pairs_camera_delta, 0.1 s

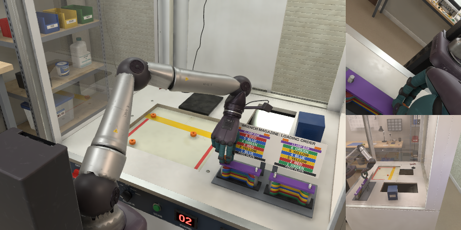R 180 142 989, 0 88 48, -46 43 -78, 0, tips 26 47 118, 22 57 123, 5 61 123, -10 43 56, -22 42 51. Base. Camera 693, 1 -87 -49

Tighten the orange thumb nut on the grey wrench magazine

position x=-3 y=-2 z=+3 rotation rx=+0.5 ry=+0.2 rz=+1.0 thumb thumb_x=-10 thumb_y=-1 thumb_z=+2 index index_x=+1 index_y=-2 index_z=+0 middle middle_x=+0 middle_y=-6 middle_z=+0 ring ring_x=+0 ring_y=+0 ring_z=+0 little little_x=+0 little_y=+0 little_z=+0 | base forward=+0 left=+0 turn_left=+0.0
